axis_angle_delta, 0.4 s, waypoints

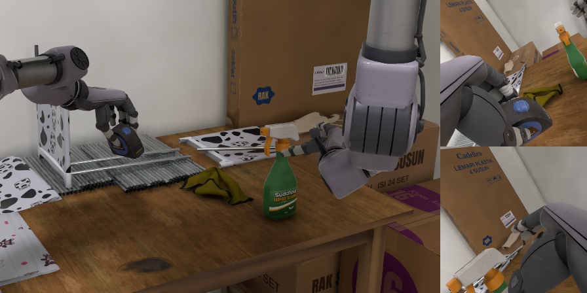R 512 -68 206, 61 75 -26, 79 -56 25, 96, tips 15 -12 123, 26 105 124, 5 106 125, -16 106 122, -40 102 103. L 387 298 229, 31 -20 -93, -84 41 -37, 26, tips 16 -24 124, 22 -65 125, 5 -64 125, -12 -63 121, -31 -61 110. Base. Camera -804 -200 655, 92 22 -33, 24 -97 1

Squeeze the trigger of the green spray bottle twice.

right position: 2.7 2.9 -0.8; rotation: -0.07 -0.80 0.60 0.1; thumb: 0.0 0.0 0.0; index: 0.0 0.0 0.0; middle: 0.0 0.0 0.0; ring: 0.0 0.0 0.0
left position: 2.4 -9.2 0.0; rotation: -0.43 -0.73 -0.53 15.6; gripper: 1.2; thumb: 0.4 -3.8 -1.6; index: -0.2 2.3 -0.9; middle: 0.0 1.0 -0.4; ring: 0.1 0.6 -0.2; little: 0.0 -0.1 0.0
base: 0.0 0.0 0.0
